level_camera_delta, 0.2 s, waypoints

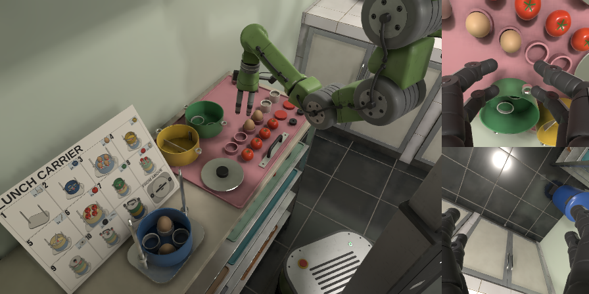R 756 658 1099, 0 100 0, -100 0 6, 126, tips 18 -74 147, 18 74 147, -18 74 147, -18 -74 147. L 81 734 904, -7 100 0, -14 -1 -99, 42, tips 18 29 147, 18 -29 147, -18 -29 147, -18 29 147. Base. Camera 859, 0 72 69, 100 0 0

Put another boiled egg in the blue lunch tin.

R500500500i500500500m500500500r500500500 L508530507501497500501i500500500m500500500r500500500 B500500500
